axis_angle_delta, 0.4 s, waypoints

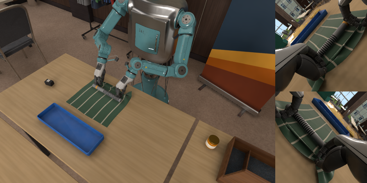R 541 -93 853, 2 1 -100, 99 17 2, 3, tips 16 40 121, 21 58 123, 5 59 123. L 542 81 852, 2 -1 -100, -98 18 -2, 1, tips 16 -41 121, 21 -56 123, 5 -59 123. Base. Camera 1121 553 1691, -58 -35 -74, -56 83 4

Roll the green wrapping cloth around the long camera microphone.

right position: 0.1 -0.2 -0.4; rotation: -0.47 0.86 -0.20 0.4; gripper: 0.0; thumb: 0.0 0.4 -0.1; index: 0.0 -0.2 -0.1; middle: 0.0 -0.1 0.0
left position: 0.1 0.2 -0.5; rotation: 0.57 0.79 0.23 0.6; gripper: 0.0; thumb: 0.0 -0.4 0.0; index: 0.0 0.3 0.0; middle: 0.0 0.3 0.1
base: 0.0 0.0 0.0
